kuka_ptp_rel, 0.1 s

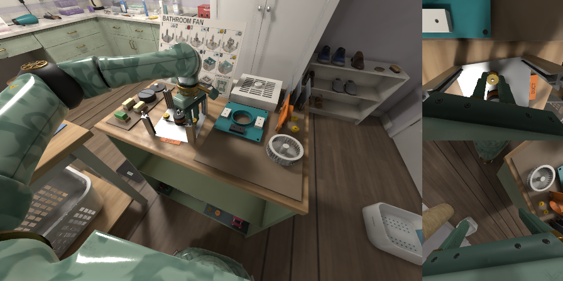R joints 150 67 -107 108 -120 141 -163, 418 -359 1114, 0 0 -100, 50 87 0, 110. L joints 101 36 -90 90 124 -109 -23, 559 184 895, 0 0 -100, -92 38 0, 24. Torso joints 235. Base. Head 14 51. Camera 185 19 1263, 61 16 -78, 25 -97 0

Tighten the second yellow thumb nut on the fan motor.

L: GRIP(0.3)
